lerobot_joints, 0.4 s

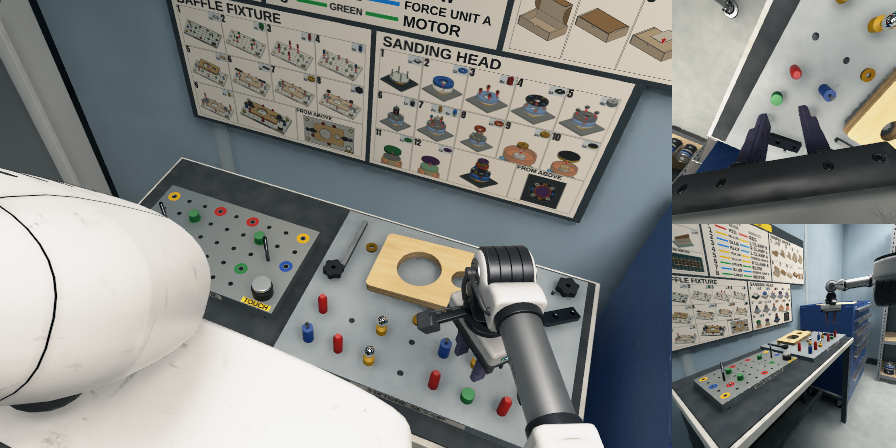R joints 101 102 -87 125 -79 85 -111, 550 -234 129, 0 0 -100, 70 71 0, 36. Torso joints 555. Base. Camera 97 -208 887, 62 27 -74, 39 -92 0
{"j1.pos": 100.8, "j2.pos": 101.7, "j3.pos": -87.2, "j4.pos": 125.5, "j5.pos": -78.7, "j6.pos": 85.3, "j7.pos": -110.8, "grip.pos": 32, "t1.pos": 554.5, "forward.pos": 0.0, "left.pos": 0.0, "turn_left.pos": 0.0}

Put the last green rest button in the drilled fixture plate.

{"j1.pos": 101.4, "j2.pos": 98.1, "j3.pos": -94.3, "j4.pos": 125.0, "j5.pos": -85.9, "j6.pos": 81.9, "j7.pos": -112.2, "grip.pos": 32, "t1.pos": 554.5, "forward.pos": 0.0, "left.pos": 0.0, "turn_left.pos": 0.0}
